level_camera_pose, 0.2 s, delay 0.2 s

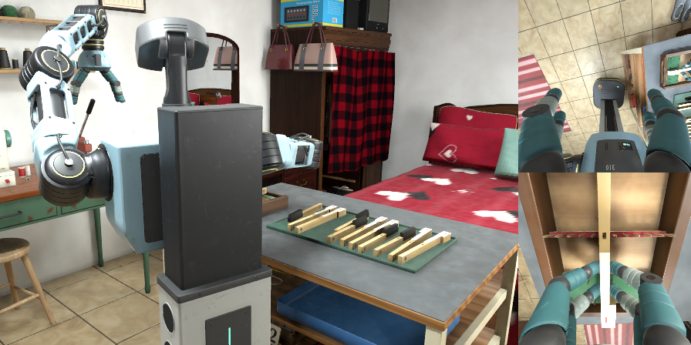R -101 452 1555, 1 100 1, 71 0 -70, 7, tips 19 -11 130, 19 12 131, -19 12 131, -19 -11 130. L -464 91 1314, 0 100 0, 83 0 56, 112, tips 19 66 131, 19 -66 131, -19 -66 131, -19 66 131. Base. Camera 520, 0 23 97, 100 0 0
R475613639501600501571500430007t500500500i500500500m500500500r500500500 L384523578500600500583500556112t500500500i500500500m500500500r500500500 B500500500

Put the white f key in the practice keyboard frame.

R474614639501600501571500430000t500510496i500482491m500482491r500517491
